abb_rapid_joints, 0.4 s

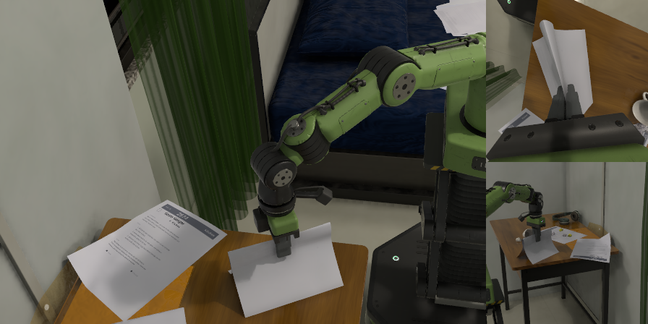R joints 46 68 3 47 7 65 9, 408 -404 845, 0 0 -100, 87 49 0, 6. Torso joints 180. Camera 1195 -177 1832, -70 -25 -67, -24 97 -11
MoveAbsJ [46.5,67.5,3.3,47.5,7.0,64.6,9.3], vmax, fine, tool0;
g_MoveTo 6.3;
Set_torso [180.0];

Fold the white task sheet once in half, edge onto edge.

MoveAbsJ [46.2,64.1,2.6,45.1,7.0,70.6,9.2], vmax, fine, tool0;
g_MoveTo 6.7;
